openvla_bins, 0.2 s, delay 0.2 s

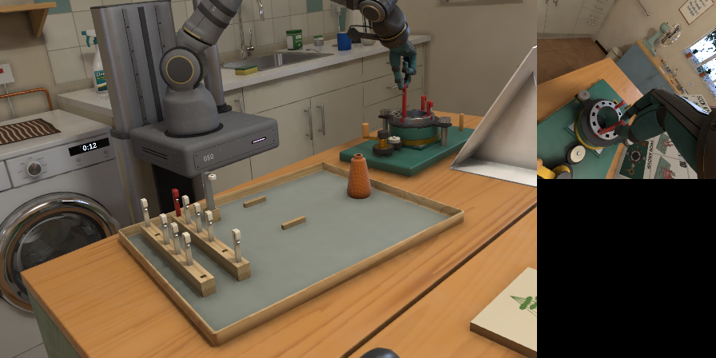R 311 -219 1120, 10 93 36, 74 -31 59, 1, tips 13 30 104, 13 50 105, 6 38 54. Base. Camera 1264, -9 -93 -36

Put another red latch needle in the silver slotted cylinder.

128 128 128 128 128 128 0 128 128 128 128 128 128 128 128 128 128 128 128
